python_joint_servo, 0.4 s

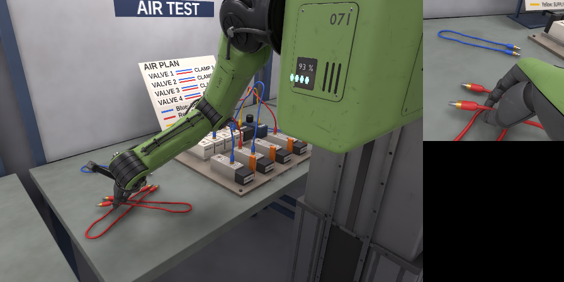R joints -25 42 109 -101 155, 253 -493 877, 29 -29 -91, -70 -71 0, 0, tips 19 37 125, 22 56 126, 6 33 91, -18 144 97. Torso joints 824. Base. Camera 452 212 1361, -55 -74 -39, -80 60 0
arm.servo_j([-0.437, 0.725, 1.896, -1.763, 2.708])
arm.gripper.move(0.000)
arm.move_thumb(0.019, 0.037, 0.125)
arm.move_index(0.022, 0.056, 0.126)
arm.move_middle(0.006, 0.033, 0.091)
arm.move_ring(-0.018, 0.144, 0.097)
torso.move(0.824)
base.move(0.000, 0.000, 0.000)

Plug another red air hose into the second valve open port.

arm.servo_j([-0.442, 0.743, 1.935, -1.806, 2.711])
arm.move_thumb(0.020, 0.040, 0.124)
arm.move_index(0.021, 0.054, 0.126)
